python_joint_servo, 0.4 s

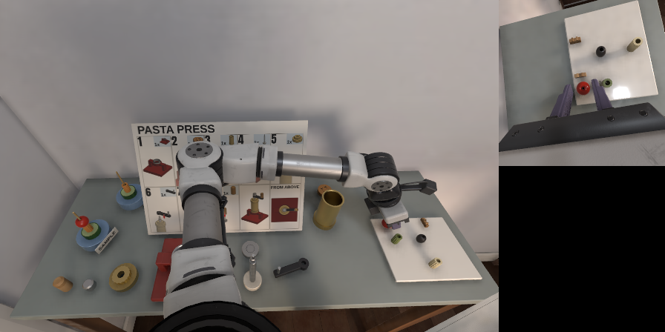R joints 3 82 94 113 105 60 -13, 434 -500 871, -14 -49 -86, -96 27 0, 36. Torso joints 642. Base. Camera 245 -28 1434, 64 -24 -73, -35 -94 0
arm.servo_j([0.050, 1.432, 1.638, 1.980, 1.839, 1.042, -0.218])
arm.gripper.move(0.036)
torso.move(0.642)
base.move(0.000, 0.000, 0.000)

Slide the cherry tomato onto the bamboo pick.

arm.servo_j([0.050, 1.403, 1.676, 1.965, 1.878, 1.015, -0.212])
